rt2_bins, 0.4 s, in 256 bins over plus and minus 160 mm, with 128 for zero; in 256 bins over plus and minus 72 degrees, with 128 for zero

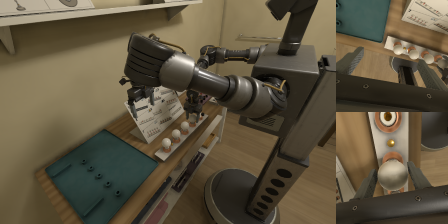R 427 40 76, 1 0 -100, -100 -4 -1, 62. L 521 359 322, 0 0 -100, 0 -100 0, 110. Base. Camera 65 755 722, 50 -63 -59, -81 -58 -7

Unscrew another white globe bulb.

0 128 128 128 128 128 55 112 128 128 128 128 128 128 0 128 128 128
